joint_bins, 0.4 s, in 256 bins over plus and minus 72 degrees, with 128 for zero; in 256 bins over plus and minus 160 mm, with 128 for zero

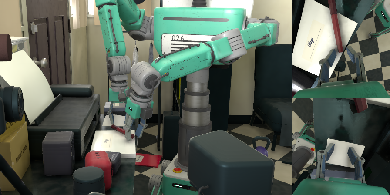R joints 125 5 19 111 -49 -24 33, 452 -197 15, 1 0 -100, 36 -93 0, 40. L joints 88 -11 66 35 -55 -71 -79, 603 -70 31, -13 -24 -96, -88 47 0, 32. Torso joints 228. Base. Camera 1575 359 448, -90 -36 -26, -37 93 1

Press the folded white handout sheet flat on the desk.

125 129 131 123 127 123 120 88 134 132 128 139 129 130 132 70 128 128 128 128
